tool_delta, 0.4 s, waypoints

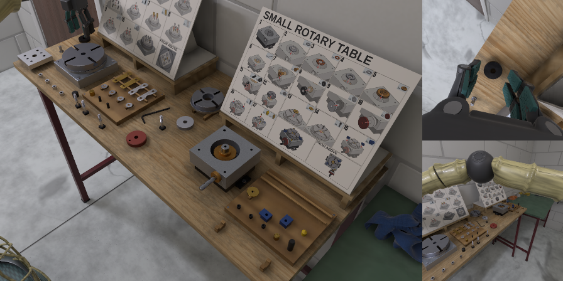R -486 740 1314, 0 100 0, 91 0 -42, 58. Base. Camera 1650, 0 71 70, 100 0 0

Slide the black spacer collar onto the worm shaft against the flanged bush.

R502499522500500501500 B500500500
